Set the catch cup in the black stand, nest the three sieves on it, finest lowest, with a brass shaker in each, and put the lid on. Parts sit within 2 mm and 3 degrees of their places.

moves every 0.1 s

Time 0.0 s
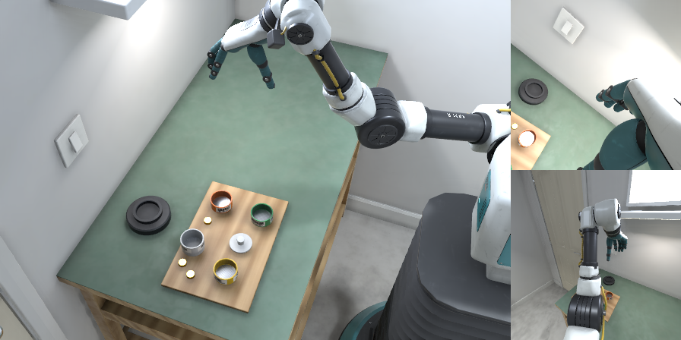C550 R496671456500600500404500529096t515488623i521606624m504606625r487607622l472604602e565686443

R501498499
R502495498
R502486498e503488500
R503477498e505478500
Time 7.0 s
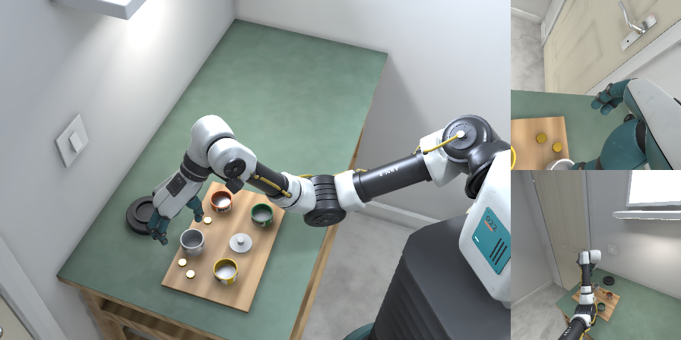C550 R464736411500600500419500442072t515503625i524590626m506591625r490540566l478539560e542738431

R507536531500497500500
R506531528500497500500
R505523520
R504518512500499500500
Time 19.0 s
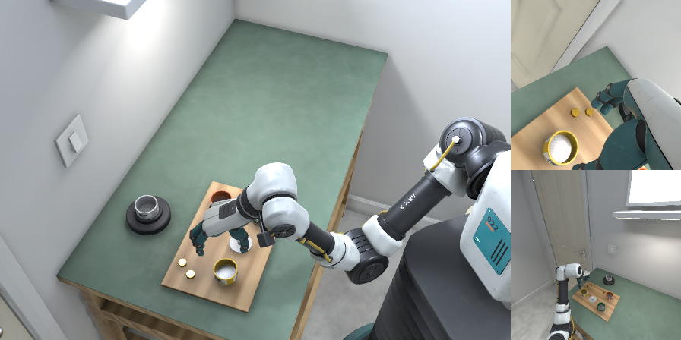C550 R487745402499600501400499499075t515502625i524592626m506592625r490540566l478539559e561753403

R506547499500493499500
R501534499
R501522499500498500500
R501510499
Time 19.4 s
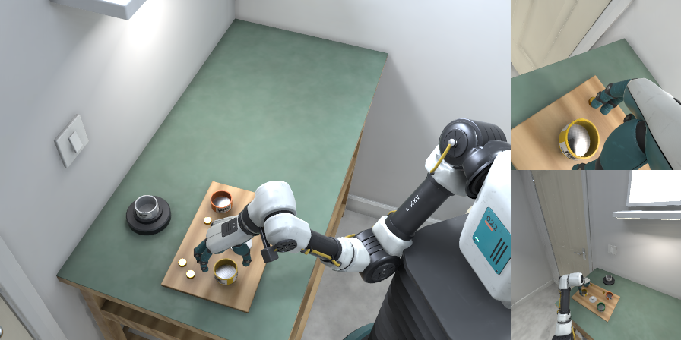C550 R487758402500600501400500494075t515502625i524592626m506592625r490540566l478539559e570760407

hold
hold
hold
R500502501t500502500m500499500l501500500
R500506502t500509500i499496500m500495499r500500498l501500499
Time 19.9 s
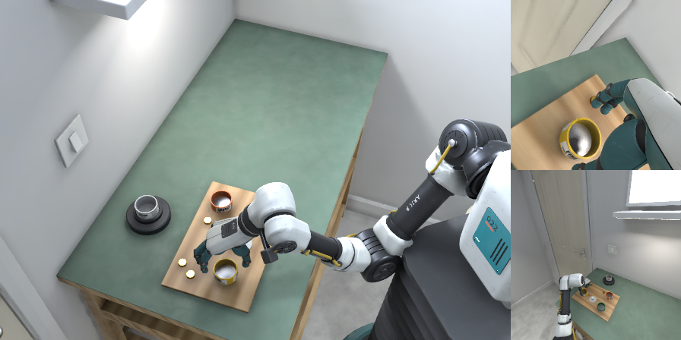C550 R487760402500600501400500494074t515503625i524592626m506591625r490540566l479539559e571761408

R500511502t500503500i500499500m500498500r501500500l501500500
R500513501t500510500i500494500m500494500r500500498l500500499
R501513500t500496500i500501500m500502501r500500501l500500501
R501509500m500502500
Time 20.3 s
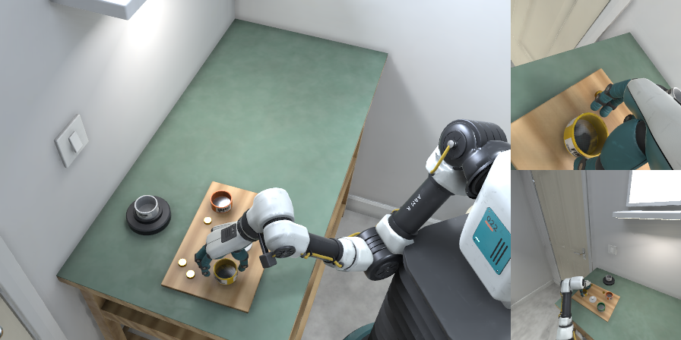C550 R486765403500600501400500494066t515508625i524588626m506588626r490540565l479539559e574763410

hold
hold
hold
R502499499t500504500i500496500m500494500
Rt500510500i500489500m500488500
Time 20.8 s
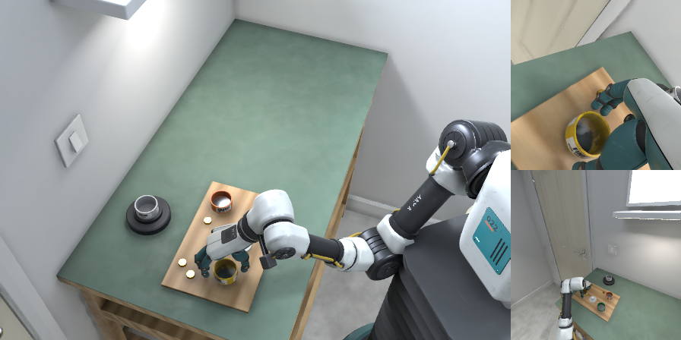C550 R486766403500600501400500494067t515506625i523588626m506587625r490540566l479539560e574763411

Rt500510500m500488500
Rt500509500i500489500m500489500
Rt500508500i500495500m500495500
Rt500498500i500499500m500499500
Rt500504499i500499499m500498499l500500499
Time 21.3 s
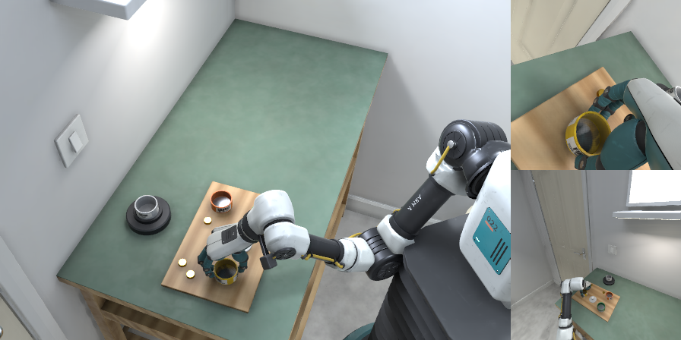C550 R487766403500600501400500494050t515512625i524578626m506577626r490540566l479539560e575763411

Rt501509499i500496499m500496499r500500497l500500497
Rt501513498i500494499m500494498
Rr500500497l501500497
Rt500514498i499492499m500492498r500500497l501501498
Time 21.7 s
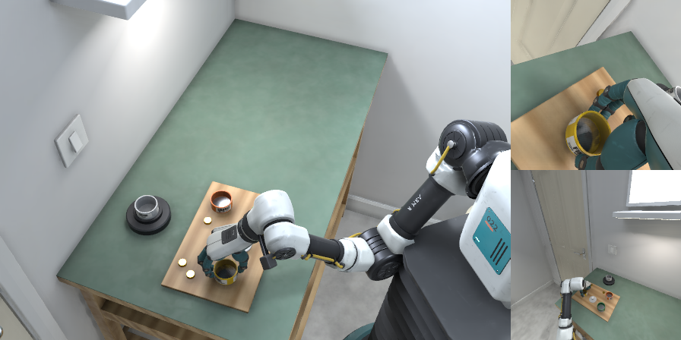C550 R487766403500600501400500494049t515514624i524578625m506577625r490540563l479539557e575763411

Rl501501498
Rr500500497l500500498
Rl500500498
Rt501513499r500501497l500500498
hold
Rr500501498l500501498
hold
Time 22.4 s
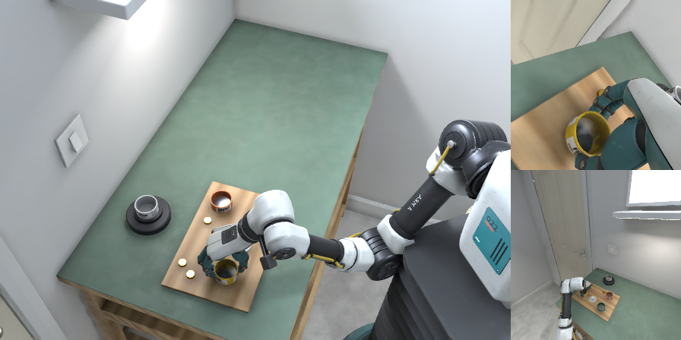C550 R487766403500600501400500494048t515513624i524577625m506576625r490541558l479540552e575763411

R500495500
R500488500t501514498r500501499l500501499e499490503
R501479500e500480503
R501471500e501473503
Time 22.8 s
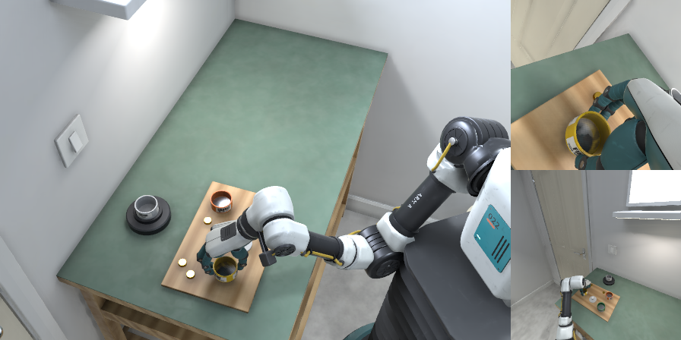C550 R486762403499600500400499494048t515513624i524577625m506576625r490542557l478542551e574759411

R502473499m500493499r499501499e500474502
R501475499e500476502
R501481499e503478503
R501489500e504484504
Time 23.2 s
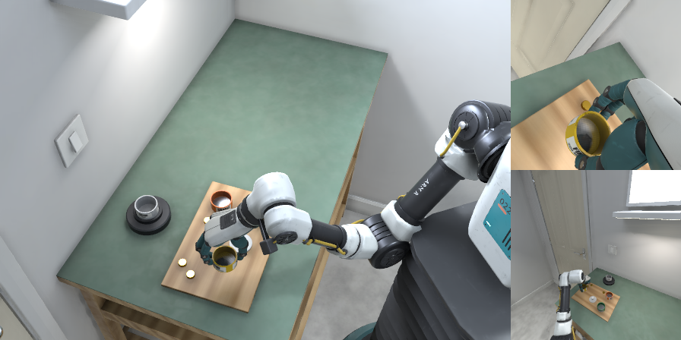C550 R486752403499600501400499494048t515513624i524577625m506576625r490543556l478542551e574749411

R502497500
hold
R501499499
hold
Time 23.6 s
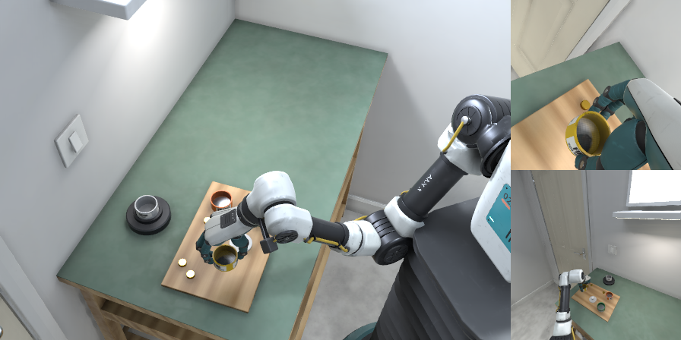C550 R486752403500600501400500494048t515513624i524577625m506576625r490543556l478542551e575748411

hold
R494496504
R486494511
R477494520
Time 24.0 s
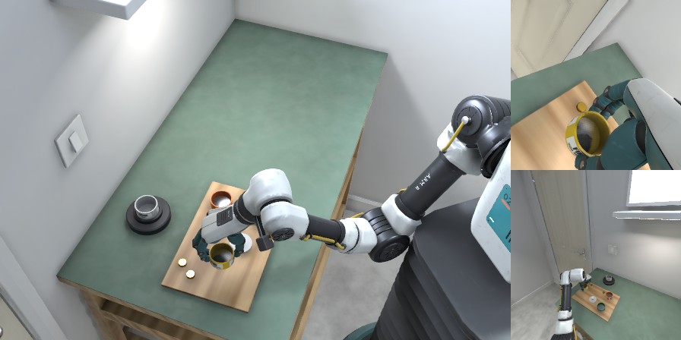C550 R484751405500600501400500494048t515513624i524577625m506576625r490543556l478542551e573747414

R471496527
R465495531
R462494532
R461494532
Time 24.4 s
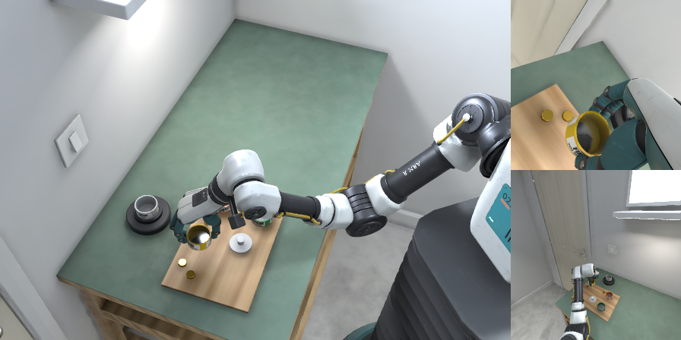C550 R469750417500600501400500494048t515513624i524577625m506576625r490543556l478542551e562741427

R462496533
R462497534
R462497535
R461497534
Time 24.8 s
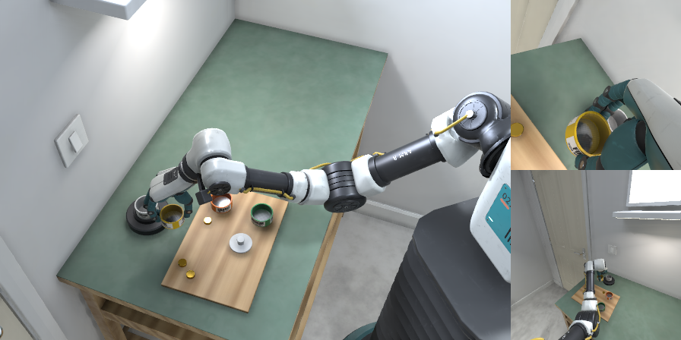C550 R453750431500600500400500494048t515513624i524577625m506576625r490543556l478542551e551731435

R462498532500500501500
R466500528
R471502525
R483506514500500501500
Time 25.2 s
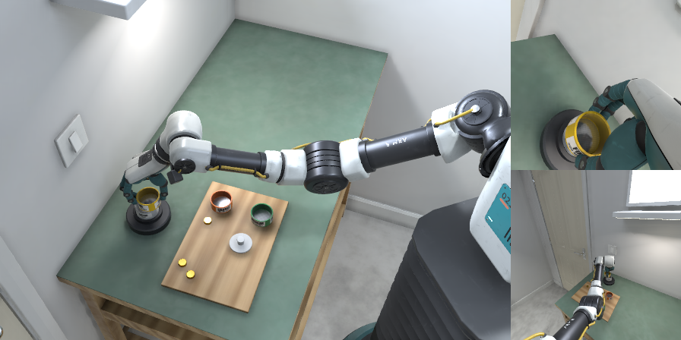C550 R439751443501600500400501494048t515513624i524577625m506576625r490543556l478542551e540716437

R494508504
R501507499
hold
hold
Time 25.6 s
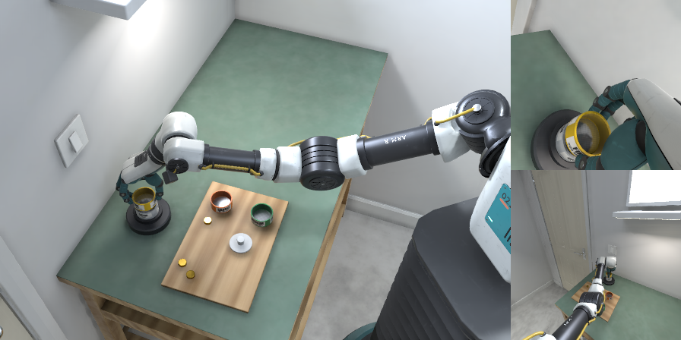C550 R437754445500600500400500494048t515513624i524577625m506576625r490543556l478542551e539715437

hold
hold
R501499500
R501500501
R502500500
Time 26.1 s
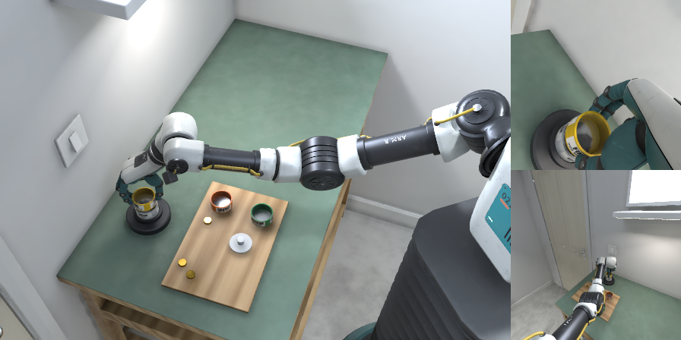C550 R437754445500600500400500494048t515513624i524577625m506576625r490543556l478542551e539714437

R502501500
R502502500
R502502500
hold
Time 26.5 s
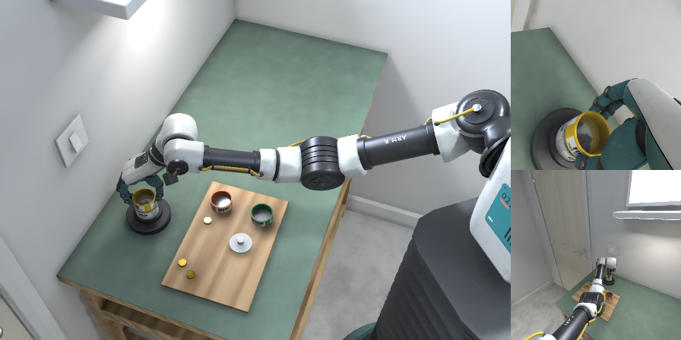C550 R437755445500600500400500494048t515513624i524577625m506576625r490543556l478542551e540715437

hold
hold
Rt500511499i500495499m500494498
Rt500504500i500498500m500498500
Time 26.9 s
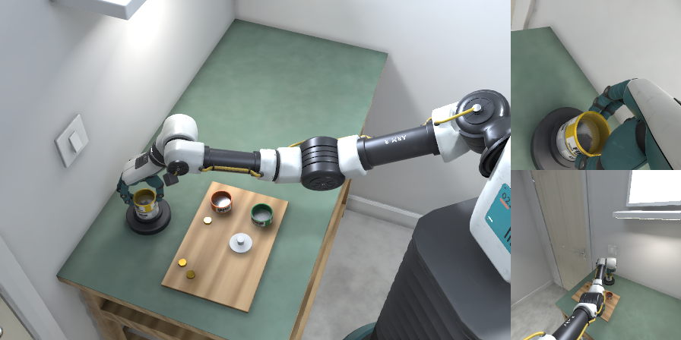C550 R437756445500600500400500494048t515513624i524577625m506576625r490543556l478542551e540715437

Rt500499500i500501500m500501500
Rt500497500i500503500m500503500
Rt500495500i500505500m500505500
Rt500487500i500514500m500516500r500500503l500498504
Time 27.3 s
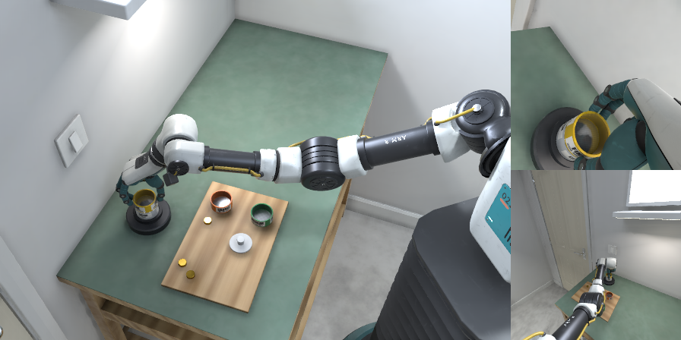C550 R437756445500600500400500494057t515509624i524581625m506580626r490543556l478542551e540715437

Rt500491500i500512500m500513500r500499504l500499503
Rt500495500r500498507l501498506
R502496499r500499504l501499504
R502489498t500501500r500501503l500500503
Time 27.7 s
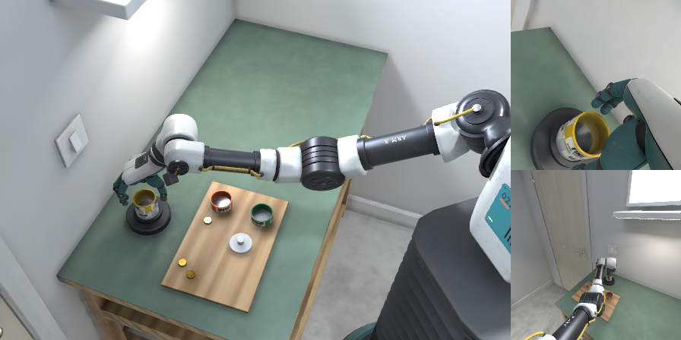C550 R437755445500600500400500494076t515501625i524592625m506592626r490541563l479539557e540715437

R504481495r500500502l500500502
R511477486r500500502
R519481476
R525490466r500499501l501500501
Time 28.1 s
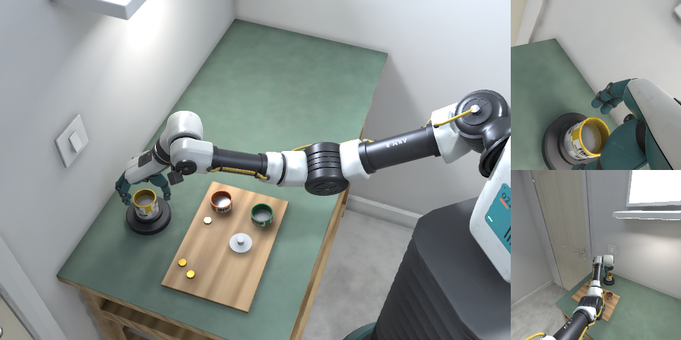C550 R441748439499600500400499494075t515502624i524592625m506592626r490541565l478539558e542719436

R528499461r500499501
R530505457
R530506457r500500501
R531510456500500499500
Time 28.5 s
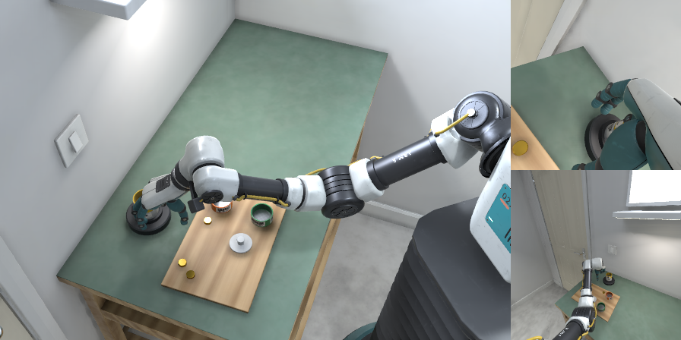C550 R453750422499600500400499494075t515502624i524592625m506592626r490540566l479539559e550730429

R529515460
R522523469
R515527480
R507524490
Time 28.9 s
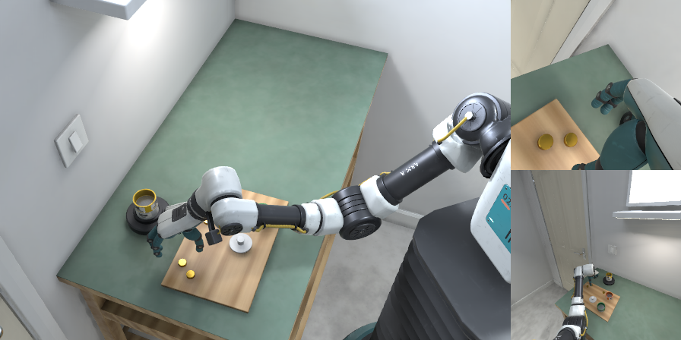C550 R461760411500600500400500495075t515502624i524592625m506592626r490540566l479539559e558738421

R503518496
R501508499
R502502499
hold
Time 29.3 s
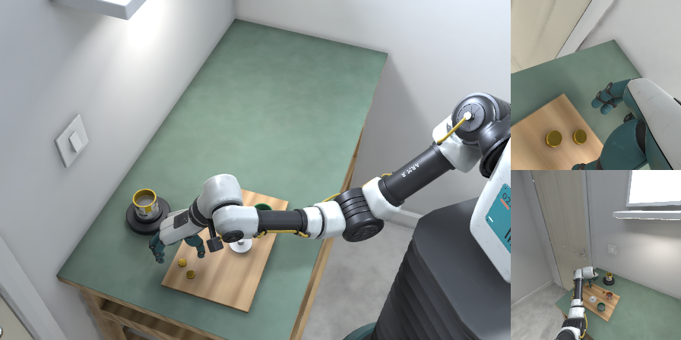C550 R461764410500600500400500494075t515502624i524592625m506592626r490540566l479539559e560740421

hold
hold
Ri499500500m500499500
Rt500497500i498504500m499487497
Rt500492500i495509500m499465482
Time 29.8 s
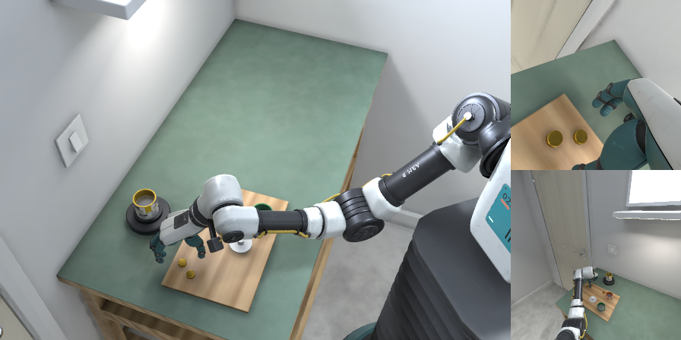C550 R461764410500600500400500494074t515500624i523594625m506583624r490540566l479539559e560740421

Rt500488499i493512499m499458463
Rt500489498i493509498m501468455
Ri498504499m501486469
Ri498501499m501497490
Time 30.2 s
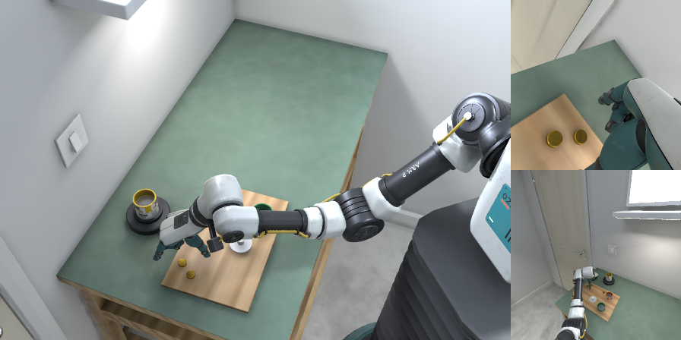C550 R461764410500600500400500494070t515489623i516604624m506544579r490540566l479539559e560740421

Rm500500495
Ri499502499m500500497
Rt500516502i500492501
R501499499t500517499i500488500
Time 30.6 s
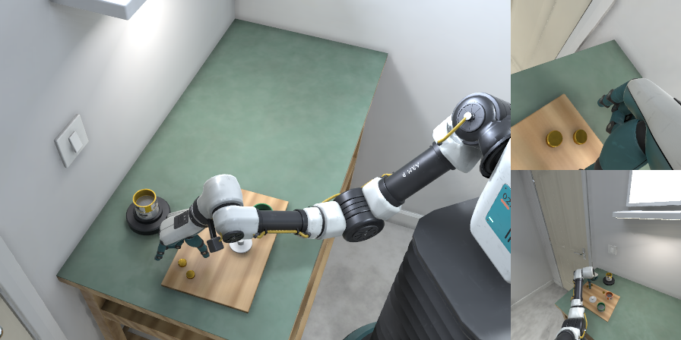C550 R461764410500600500400500494060t515496624i515597626m506544574r490540566l479539559e560740421

R502500498t500516496i500490500
R502500498t500511489i500496498
R502500499t501511485i500493488
R501500499t502512487i501489482
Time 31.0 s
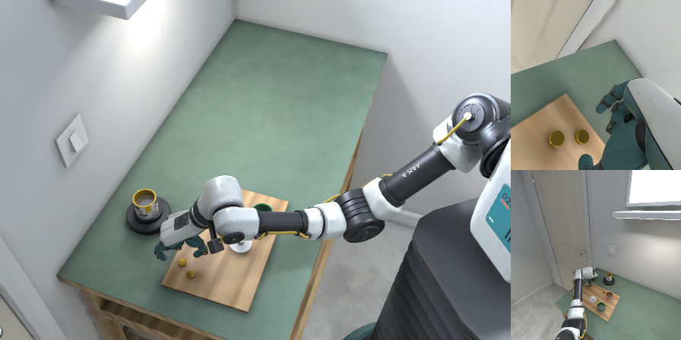C550 R461765410500600500400500494035t516513611i515584620m506543574r490540566l479539559e561740421

R501502499t501513492i501490484
R502504498i501491492
R502507498t500505499i501491498
R501511499t500501500i500495500
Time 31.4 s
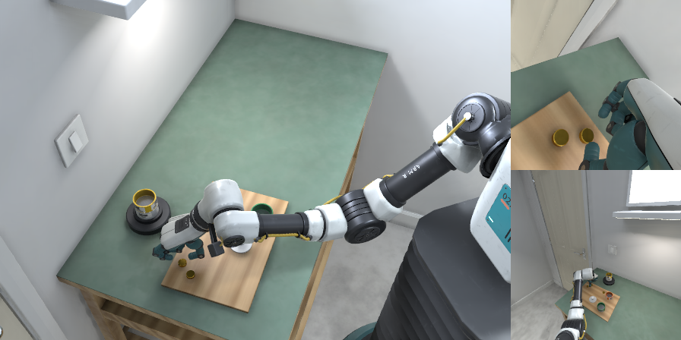C550 R461767409500600500400500494018t517524606i517571607m506543574r490540566l479539559e561740420

R501512499t500499500i500497500
R501510499
R501506499t500498500
Rt500502500i500496499m500500499r500500499
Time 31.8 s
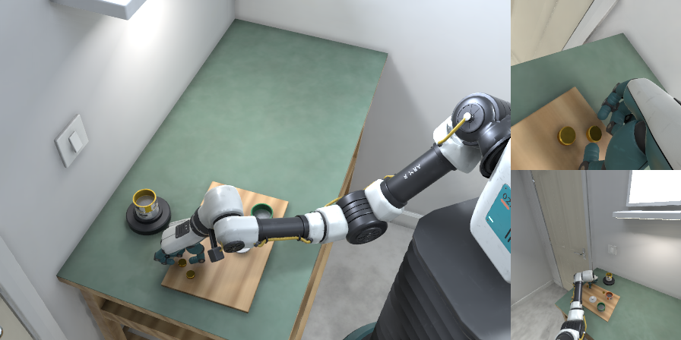C550 R461772409500600500400500494019t517523606i517570608m506543574r490540566l479539559e562741420

Rt500501500i500499500m501500500r501500500
Rt501504499i501497499m500500499r500500499l500500499
Rt501500500i500502500m500500501r500500501l500500501
Rl500500501
R501499501t500499501
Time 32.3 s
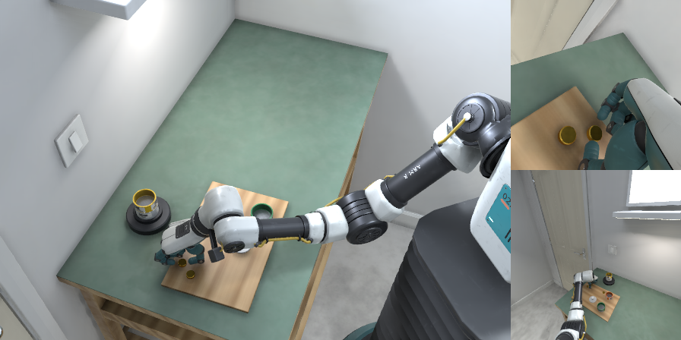C550 R461772409500600500400500494017t517525606i517570607m506543575r490540566l479539560e562741420

R500501502
R500503502
R500503501
R501503500
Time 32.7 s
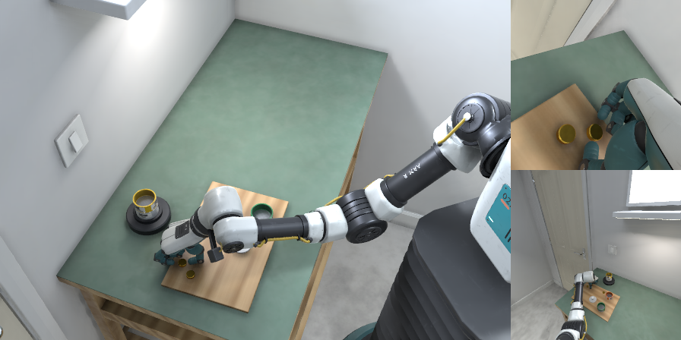C550 R461774410500600500400500494017t517525607i517570607m506543575r490541566l479539560e562741421

R502503499
R502504499i500500501
R502498499
hold
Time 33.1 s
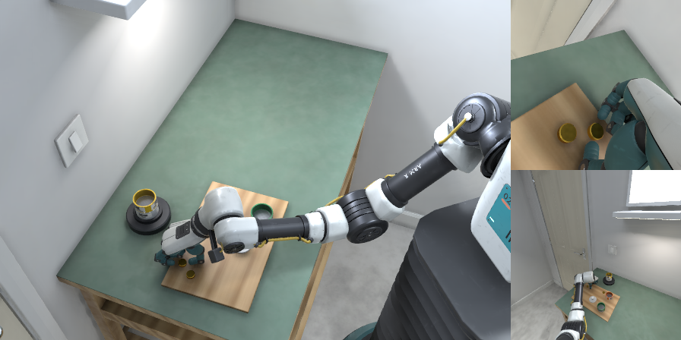C550 R461774410500600500400500494017t517524606i517570608m506543575r490541566l479539560e562741421

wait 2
Ri499500501
hold
Rt500512500i501488501
R502499499i501488500
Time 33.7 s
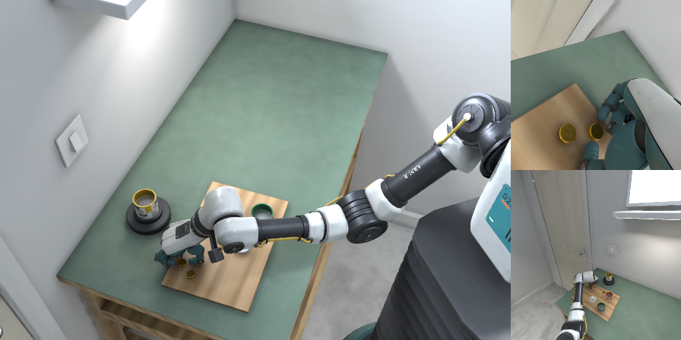C550 R461773410500600500400500494014t517527607i517567608m506543575r490541566l479539560e562741421

Ri501492500
Rt500500499i500499498
R502500499t501497498i501496497m500500498r500500498l500500498
Rt501500497i501494496m500500497r500500497
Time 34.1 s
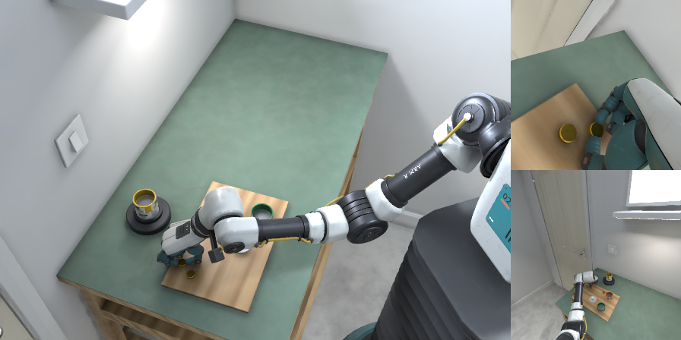C550 R461774410500600500400500494007t517531607i518562608m506543574r490541566l479539560e563741421

Rt501502498m500500497l501500497
Rt501506498i501494499m500500497r500500497
R501494500t500505498m500500497r500500497l501500497
R501486501i501493498m500500497r500500497
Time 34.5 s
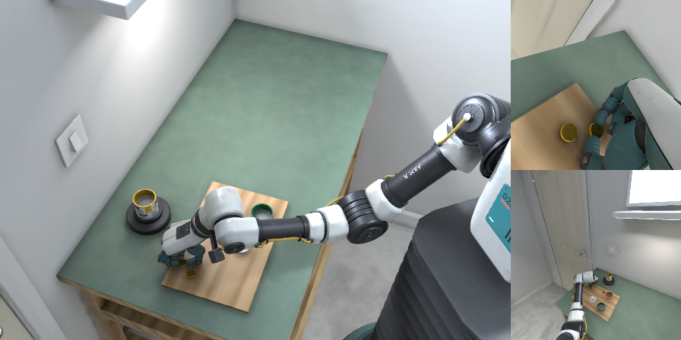C550 R461773410500600500400500494007t518531606i518561608m506544570r490540562l480539556e563741421

R496478507m500500497r500500497l500500498
R489474515m500500497r500500497l500500498
R482474526
R477473535m500500497r500501497l500501498
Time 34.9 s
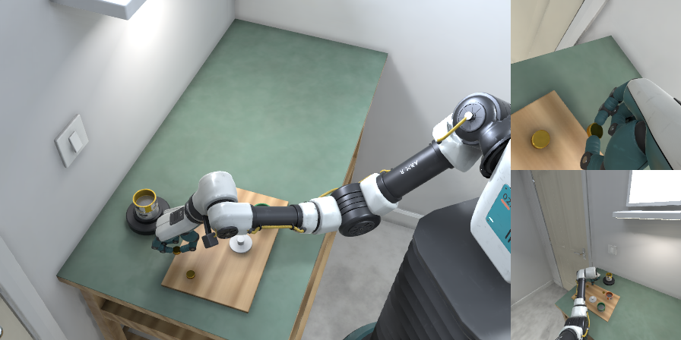C550 R457765416500600500400500494006t518531606i518561608m506544566r490540559l479539554e557737425

R475474538
R475473538
R476474537m500501498r500501499l500501499
R475474538
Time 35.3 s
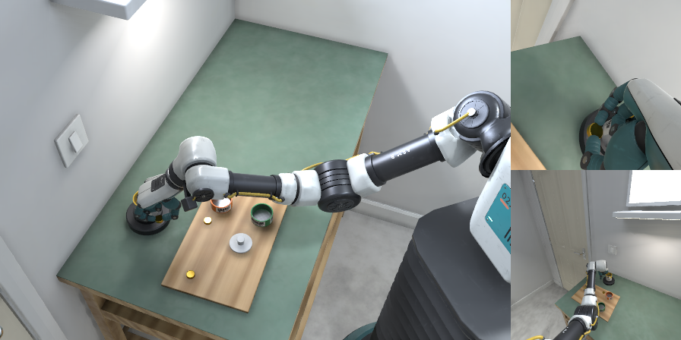C550 R446755431501600500400501494006t518531606i518561609m506544564r490541557l479541552e547727433

R477480537
R480490532r499501499l500501499
R486501522
R493508510501500501500
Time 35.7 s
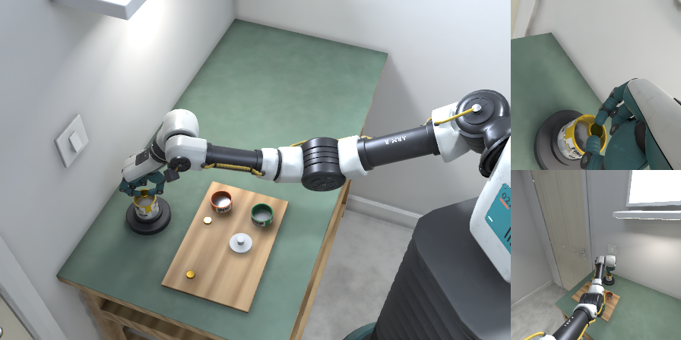C550 R437751445501600500400501494007t518531606i518561609m506545563r490542556l478542551e540715437

R499509501
hold
hold
hold
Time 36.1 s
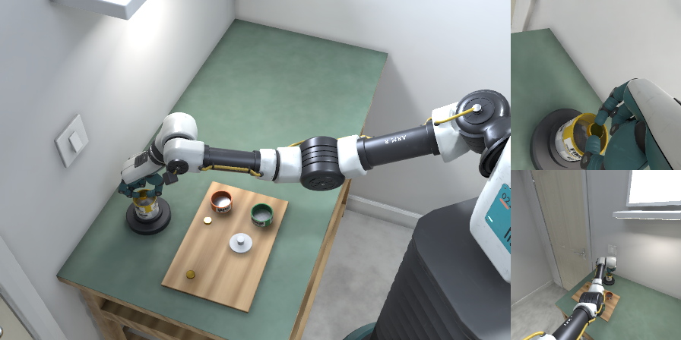C550 R437754445500600500400500494007t518531606i518561609m506545563r490542556l478542551e540715437

hold
R502499500t500508496i503488493m500500501r500500501l500499501
R502501501t501516492i504482488
R502502501t501518490i504479486
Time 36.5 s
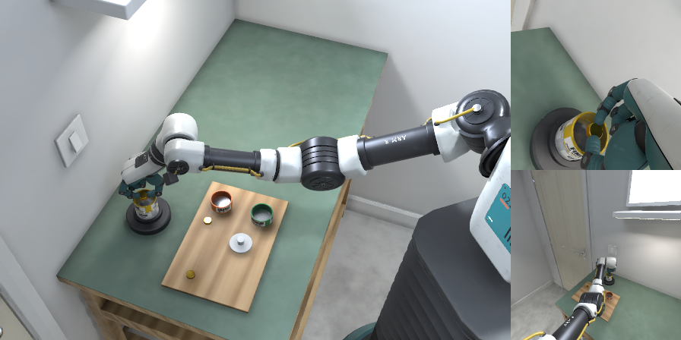C550 R437755445500600501400500494006t518531606i519561608m506545564r490542557l478541551e540715437

R502502500t502520488i504478485r500501500
Rm500500499r500501499
Rl501501499
hold
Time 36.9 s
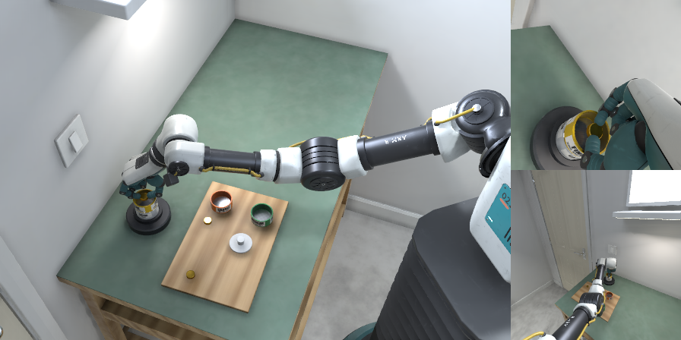C550 R437756445500600501400500494006t518532607i518561609m506545563r490543556l478542551e540715437

hold
R501496499
hold
R502496499
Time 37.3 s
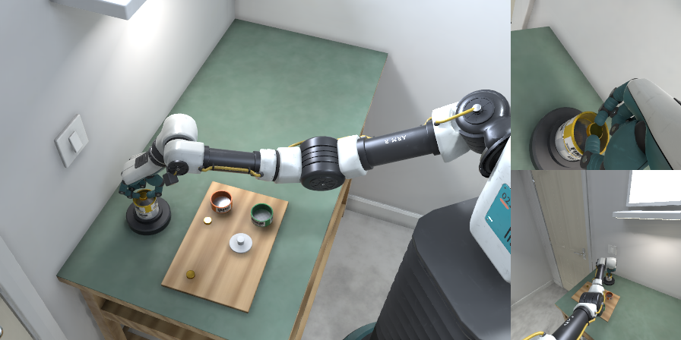C550 R437755445500600500400500494006t518532607i518561609m506545563r490543556l478542551e540715437

hold
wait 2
Rt501516492i504482489
Rt500506498i501493497
Rt500499500i500501500
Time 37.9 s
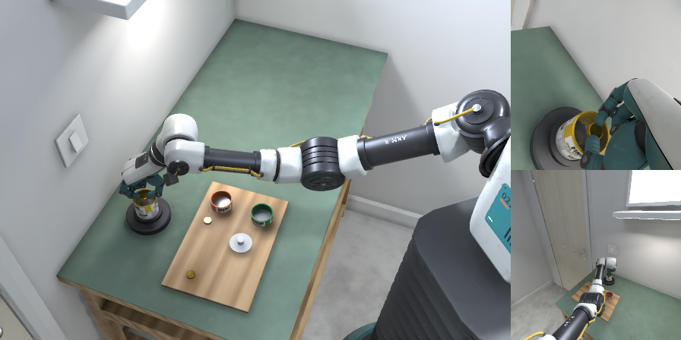C550 R437755445500600500400500494006t518532607i518561609m506545563r490543556l478542551e540715437

Rt500496501i500503500
Rt500494501i499506500
Rt499493500i499508499m500499505r500498503l500498504
Rt499497499i499505499m500498507r500499503l500499503
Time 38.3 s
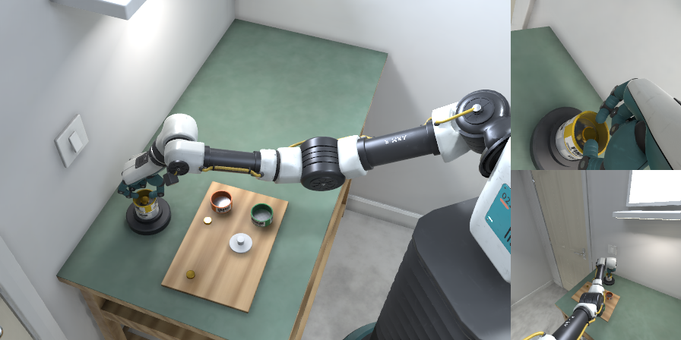C550 R437755445500600500400500494015t518525608i517566609m506544564r490543557l478542551e540715437

Ri500502499m500498507r500498507l501498506
R502496499t500501499m500500506r500500504l500499503
R502491499m500501504r500500504l500500503
R502485499m500501503r500500502l500500502
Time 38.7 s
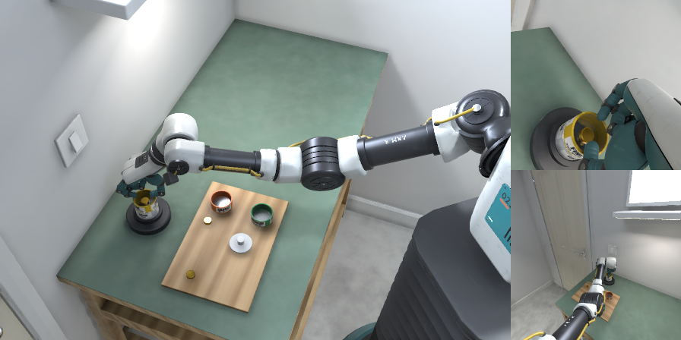C550 R437754445500600500400500494016t517525607i517568608m506543572r490541563l478540557e540715437

R502481499r500500502
R502482498
R502488499r500499501l500500501
R502494499r500499501
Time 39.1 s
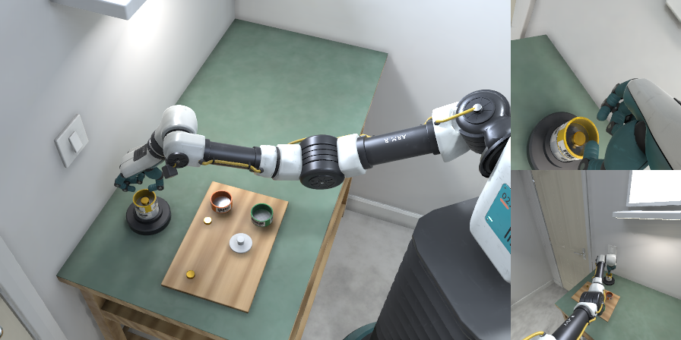C550 R437748445500600500400500494016t517525606i517568608m506543574r490541565l478540558e539714437

hold
Rr500500501
Rl501499501
hold
hold
R502498499
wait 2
R502498499t503502501i500503502m500500502
Rt524514503i499521508m499499515r500499504l500500501
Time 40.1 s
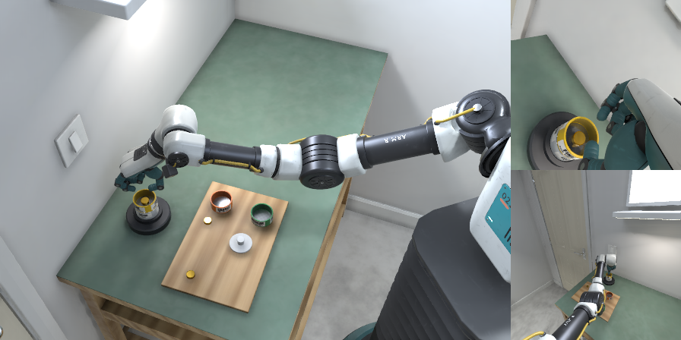C550 R437748445500600500400500494016t518525607i517569608m506543574r490541566l479539560e539714437

Rt542533496i501548506m497528545r498509534l499500513
Rt544550483i504559494m497581544r494551554l492522540
Rt524557470i508551481m499601514r493595532l483564537
Rt495550469i509527484m501577486r493588501l479578512
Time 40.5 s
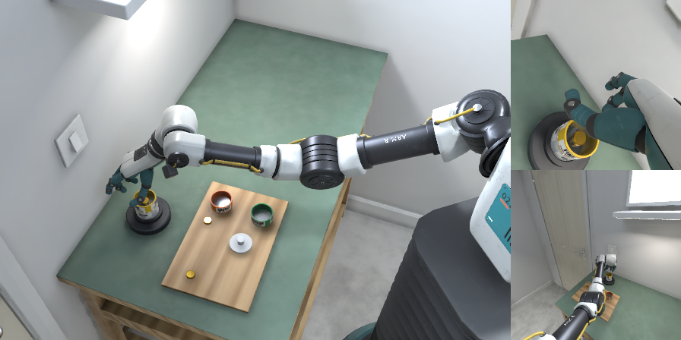C550 R437749445500600500400500494035t570573594i520632607m503615625r484589622l472561601e539714437

Rt490530479i506511490r499550482l487558488
Rt495511490i503501499m500507495l497523487
Rt497497505i502493507m500480511r502494504l500504497
Rt492488515i502483515m500424514r503446516l503478513
